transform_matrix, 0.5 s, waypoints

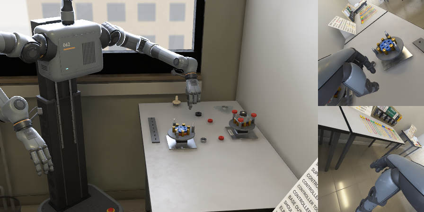R 442 -405 158, 0 0 -100, 100 0 0, 96, tips 17 -13 122, 29 106 123, 6 107 125, -18 107 121. L 449 447 139, 2 -3 -100, -85 52 -4, 12, tips 17 -26 124, 25 -66 125, 6 -43 74, -13 -40 66. Base. Camera 1541 -895 883, -64 65 -40, 71 71 1
right matrix: 0.000 1.000 -0.001 0.442 1.000 0.000 0.001 -0.405 0.001 -0.001 -1.000 0.158; gripper: 0.096; thumb: 0.017 -0.013 0.122; index: 0.029 0.106 0.123; middle: 0.006 0.107 0.125; ring: -0.018 0.107 0.121
left matrix: -0.521 -0.853 0.024 0.449 -0.853 0.520 -0.030 0.447 0.013 -0.036 -0.999 0.139; gripper: 0.012; thumb: 0.017 -0.026 0.124; index: 0.025 -0.066 0.125; middle: 0.006 -0.043 0.074; ring: -0.013 -0.040 0.066
base: 0.000 0.000 0.000

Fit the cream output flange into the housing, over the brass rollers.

right matrix: 0.000 1.000 -0.001 0.443 1.000 0.000 0.000 -0.405 0.000 -0.001 -1.000 0.158; index: 0.029 0.106 0.124
left matrix: 0.091 -0.995 0.030 0.415 -0.996 -0.091 -0.011 0.515 0.014 -0.029 -0.999 0.128; thumb: 0.017 -0.027 0.124; middle: 0.006 -0.043 0.075; ring: -0.013 -0.040 0.067
